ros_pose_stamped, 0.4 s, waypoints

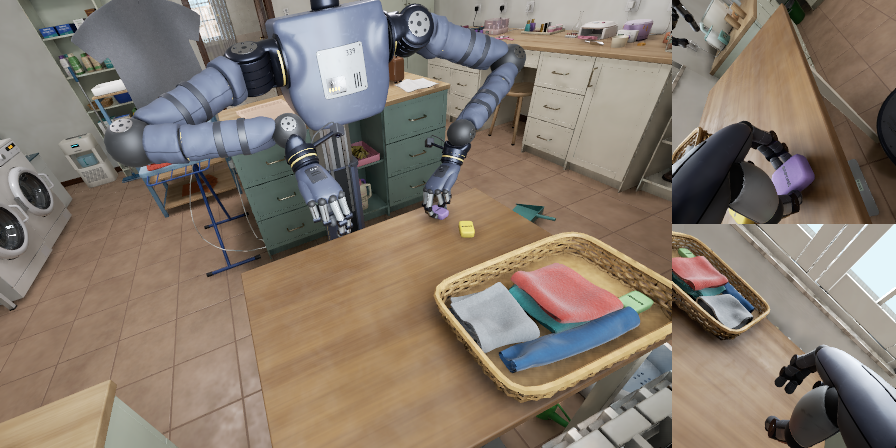R 431 -170 182, 13 2 -99, 98 14 14, 35, tips 15 22 125, 24 72 126, 6 72 125, -10 40 66, -22 39 59. L 311 171 20, 17 5 -98, -26 96 0, 31, tips 16 -24 124, 23 -71 125, 6 -70 125, -10 -41 58, -21 -40 53. Base. Camera 956 -301 584, -78 19 -59, 34 93 -15
right_pose: {position: {x: 0.4305, y: -0.1696, z: 0.1824}, orientation: {x: 0.654, y: 0.754, z: 0.051, w: 0.045}}
right_gripper: {position: 0.0346}
right_thumb: {thumb_x: 0.0152, thumb_y: 0.0221, thumb_z: 0.1245}
right_index: {index_x: 0.0238, index_y: 0.0717, index_z: 0.1257}
right_middle: {middle_x: 0.0062, middle_y: 0.0717, middle_z: 0.1252}
right_ring: {ring_x: -0.0099, ring_y: 0.0404, ring_z: 0.0662}
right_little: {little_x: -0.0215, little_y: 0.0392, little_z: 0.0595}
left_pose: {position: {x: 0.3110, y: 0.1707, z: 0.0196}, orientation: {x: -0.133, y: 0.987, z: 0.013, w: 0.089}}
left_gripper: {position: 0.0311}
left_thumb: {thumb_x: 0.0156, thumb_y: -0.0244, thumb_z: 0.1239}
left_index: {index_x: 0.0234, index_y: -0.0706, index_z: 0.1251}
left_middle: {middle_x: 0.0064, middle_y: -0.0703, middle_z: 0.1249}
left_ring: {ring_x: -0.0097, ring_y: -0.0409, ring_z: 0.0580}
left_little: {little_x: -0.0212, little_y: -0.0397, little_z: 0.0527}
base: {forward: 0.0000, left: 0.0000, turn_left: 0.000}

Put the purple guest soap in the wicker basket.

right_gripper: {position: 0.0344}
right_thumb: {thumb_x: 0.0153, thumb_y: 0.0218, thumb_z: 0.1246}
right_index: {index_x: 0.0239, index_y: 0.0717, index_z: 0.1257}
right_middle: {middle_x: 0.0063, middle_y: 0.0718, middle_z: 0.1254}
right_ring: {ring_x: -0.0100, ring_y: 0.0404, ring_z: 0.0664}
right_little: {little_x: -0.0210, little_y: 0.0394, little_z: 0.0591}
left_pose: {position: {x: 0.3135, y: 0.1714, z: 0.0462}, orientation: {x: -0.133, y: 0.987, z: 0.013, w: 0.089}}
left_gripper: {position: 0.0161}
left_thumb: {thumb_x: 0.0167, thumb_y: -0.0403, thumb_z: 0.1199}
left_index: {index_x: 0.0225, index_y: -0.0621, index_z: 0.1231}
left_middle: {middle_x: 0.0060, middle_y: -0.0628, middle_z: 0.1220}
left_ring: {ring_x: -0.0097, ring_y: -0.0419, ring_z: 0.0560}
left_little: {little_x: -0.0212, little_y: -0.0407, little_z: 0.0517}
base: {forward: -0.0001, left: 0.0000, turn_left: 0.000}
